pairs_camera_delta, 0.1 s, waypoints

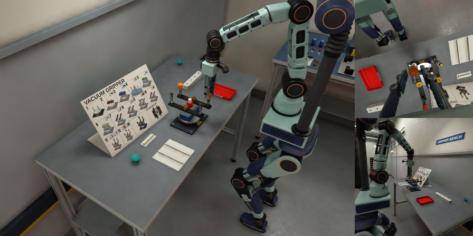R 160 -128 1377, 0 75 66, -54 55 -63, 43. Base. Camera 1857, 0 -76 -65

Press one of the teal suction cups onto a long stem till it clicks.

position x=+0 y=-18 z=-16 rotation rx=-0.3 ry=+0.0 rz=+0.1 | base forward=+0 left=+0 turn_left=+0.0
